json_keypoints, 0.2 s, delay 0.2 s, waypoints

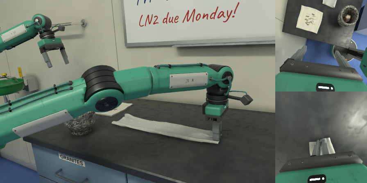R 611 -775 864, 0 0 -100, -100 4 0, 7. L 620 -18 1106, 2 -31 -95, -100 -8 0, 100. Camera -113 -935 1228, 81 52 -26, 52 -85 -8
{"right": {"points": [611.6, -774.6, 984.3, 625.0, -775.4, 864.3, 597.6, -774.4, 864.4]}, "left": {"points": [617.2, 19.5, 1219.9, 560.0, -22.8, 1106.1, 679.6, -12.9, 1105.6]}}

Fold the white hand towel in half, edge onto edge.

{"right": {"points": [613.2, -741.2, 1022.9, 624.9, -741.9, 902.7, 598.9, -740.8, 903.0]}, "left": {"points": [617.8, 20.6, 1219.5, 559.9, -23.0, 1106.5, 679.6, -13.3, 1105.3]}}
